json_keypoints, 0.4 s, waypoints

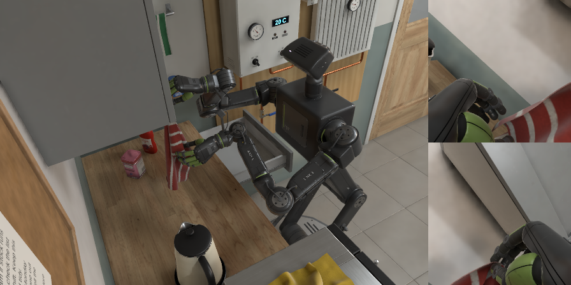R 565 -125 1390, 75 -29 -59, 63 6 77, 0, tips 16 45 122, 22 57 125, 4 56 124, -13 52 122, -27 54 109. L 563 -70 1208, 70 -67 -27, -69 -72 -1, 31, tips 15 -24 124, 21 -70 126, 4 -70 125, -13 -70 122, -28 -72 110. Base. Camera 798 879 2002, -28 -73 -62, -90 43 -9
{"right": {"points": [475.0, -89.8, 1461.0, 558.7, -125.7, 1382.3, 571.4, -124.5, 1397.7], "thumb": [15.8, 44.6, 121.8], "index": [21.6, 56.9, 124.8], "middle": [3.7, 55.5, 123.8], "ring": [-12.6, 52.3, 121.7], "little": [-27.4, 54.1, 109.4]}, "left": {"points": [479.2, 10.2, 1240.2, 544.8, -88.4, 1208.1, 580.4, -51.5, 1208.4], "thumb": [14.8, -23.7, 124.2], "index": [21.1, -69.9, 125.6], "middle": [3.9, -70.1, 125.1], "ring": [-12.6, -70.3, 122.0], "little": [-28.0, -72.1, 109.6]}, "base": [0.0, 0.0, 0.000]}

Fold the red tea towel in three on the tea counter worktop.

{"right": {"points": [474.9, -89.8, 1461.1, 558.7, -125.6, 1382.4, 571.3, -124.4, 1397.8], "thumb": [17.2, 56.3, 116.8], "index": [20.4, 48.0, 121.1], "middle": [3.9, 52.9, 122.6], "ring": [-12.6, 52.2, 121.7], "little": [-27.5, 54.0, 109.4]}, "left": {"points": [482.0, 5.0, 1243.0, 547.6, -93.7, 1210.9, 583.3, -56.6, 1211.3], "thumb": [15.0, -23.4, 124.9], "index": [21.1, -69.5, 125.5], "middle": [3.9, -70.2, 125.1], "ring": [-12.6, -70.3, 121.9], "little": [-27.9, -72.3, 109.7]}}
